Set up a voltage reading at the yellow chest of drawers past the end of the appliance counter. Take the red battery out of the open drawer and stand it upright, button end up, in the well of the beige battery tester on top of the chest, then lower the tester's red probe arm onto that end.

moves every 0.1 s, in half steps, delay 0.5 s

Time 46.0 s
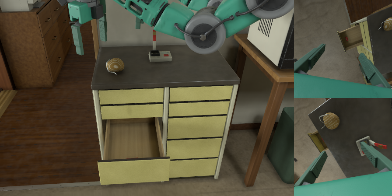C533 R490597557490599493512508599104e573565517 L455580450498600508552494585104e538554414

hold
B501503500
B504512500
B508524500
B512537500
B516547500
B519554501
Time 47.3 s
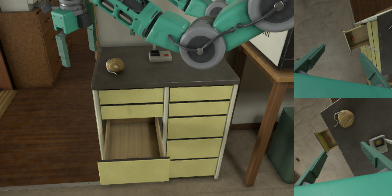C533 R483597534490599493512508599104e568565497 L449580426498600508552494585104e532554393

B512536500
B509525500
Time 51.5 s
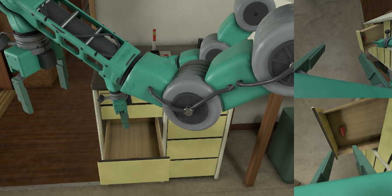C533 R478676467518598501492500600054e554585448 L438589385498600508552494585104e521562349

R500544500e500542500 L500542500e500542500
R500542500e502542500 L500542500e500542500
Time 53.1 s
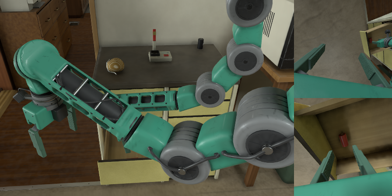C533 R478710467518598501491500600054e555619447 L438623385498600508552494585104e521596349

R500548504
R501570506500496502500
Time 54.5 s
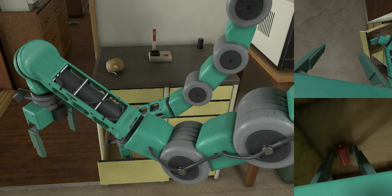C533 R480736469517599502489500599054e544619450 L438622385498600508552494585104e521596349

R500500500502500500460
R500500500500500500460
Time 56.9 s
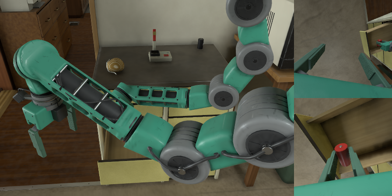C533 R477698469500600500506500600032e566620445 L438622385498600508552494585104e521596349

R496440517509528525500
R498442516511528525500
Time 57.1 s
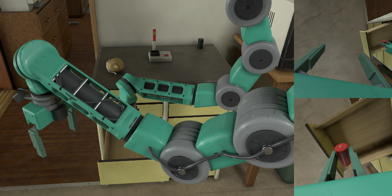C533 R477689470491600502516500599032e572619444 L438622385498600508552494585104e521596349

R498444518513528525500
R499444520513528525500
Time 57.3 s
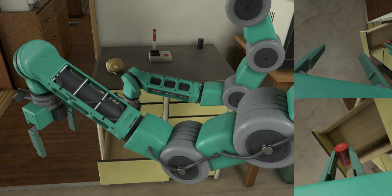C533 R476681471482598505526500597032e577618442 L438622385498600508552494585104e521596349

R499444520515528524500
R501442522517528524500
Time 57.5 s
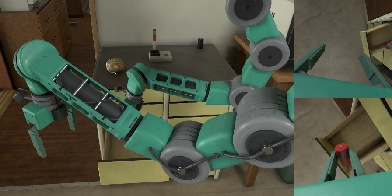C533 R476675473473596511535499594032e583618440 L438622385498600508552494585104e521596349

R503444524517528522500
R505444528517528520500
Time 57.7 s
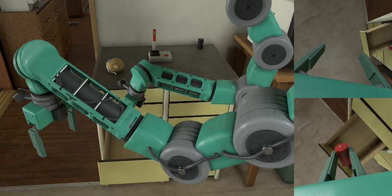C533 R476669475466592518545499589032e587617439 L438622385498600508552494585104e521596349

R506444532519528520500
R508446535523528519500
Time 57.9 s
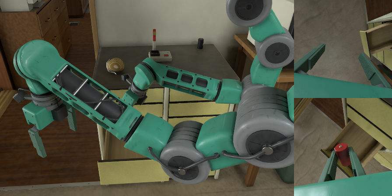C533 R475663477460588526554500584032e591616439 L438622385498600508552494585104e521596349

R511448539522528517500
R514450545522530517500
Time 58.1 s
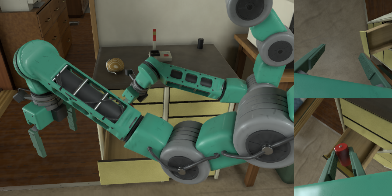C533 R476657479456583535562499578032e595615439 L438622385498600508552494585104e521596349

R516450550524530515500
R519452556524528513500
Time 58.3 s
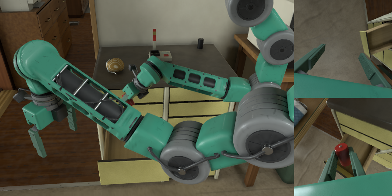C533 R476651482454577545570500571032e598614440 L438622385498600508552494585104e521596349

R522456564526528513500
R525460571526528513500
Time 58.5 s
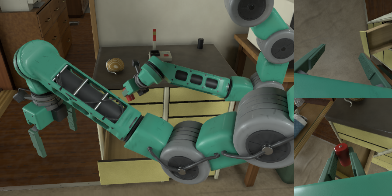C533 R477646486454569555577500564032e599614441 L438622385498600508552494585104e521596349

R528462581526528511500
R533466591527528509500
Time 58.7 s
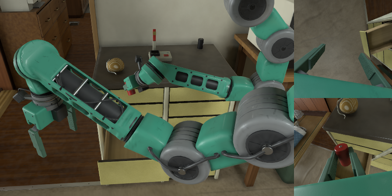C533 R479640491457562565583500555032e600614441 L438622385498600508552494585104e521596349

R537472602527528507500
R539478606525526505500
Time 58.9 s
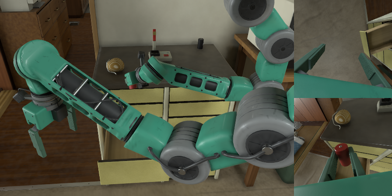C533 R481635497461554574588500547032e599614442 L438622385498600508552494585104e521596349

R537486600521522503500
R533492589518518502500
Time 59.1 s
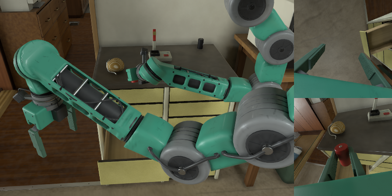C533 R484631505466545583593500538032e598614441 L438622385498600508552494585104e521596349

R527496569514514502500
R521498554510510501500
